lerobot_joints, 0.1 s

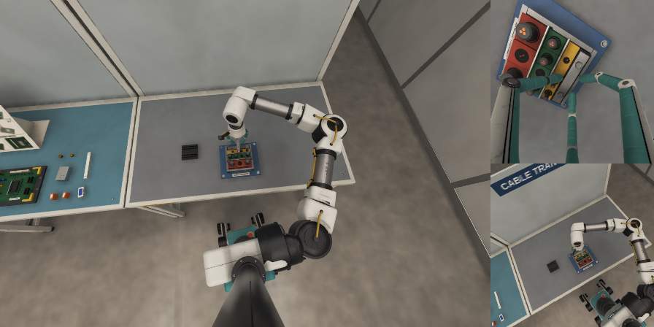R joints 97 36 -88 95 -90 93 -113, 537 -83 75, 3 -1 -100, 99 -13 3, 32, tips 0 -26 199, 19 10 199, -18 10 199. Torso joints 305. Base. Camera 95 -19 944, 35 -8 -93, -23 -97 0
{"j1.pos": 96.6, "j2.pos": 35.6, "j3.pos": -87.8, "j4.pos": 94.9, "j5.pos": -89.7, "j6.pos": 93.1, "j7.pos": -113.4, "grip.pos": 19, "thumb_x.pos": 0.0, "thumb_y.pos": -26.1, "thumb_z.pos": 199.1, "index_x.pos": 18.6, "index_y.pos": 10.3, "index_z.pos": 198.6, "middle_x.pos": -17.6, "middle_y.pos": 10.2, "middle_z.pos": 198.7, "t1.pos": 304.7, "forward.pos": 0.0, "left.pos": 0.0, "turn_left.pos": 0.0}

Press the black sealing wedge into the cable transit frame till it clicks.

{"j1.pos": 97.1, "j2.pos": 35.5, "j3.pos": -87.5, "j4.pos": 95.0, "j5.pos": -89.3, "j6.pos": 93.6, "j7.pos": -113.4, "grip.pos": 24, "thumb_x.pos": 0.0, "thumb_y.pos": -27.9, "thumb_z.pos": 199.1, "index_x.pos": 23.6, "index_y.pos": 13.3, "index_z.pos": 199.6, "middle_x.pos": -23.6, "middle_y.pos": 13.2, "middle_z.pos": 199.7, "t1.pos": 304.7, "forward.pos": 0.0, "left.pos": 0.1, "turn_left.pos": 0.0}
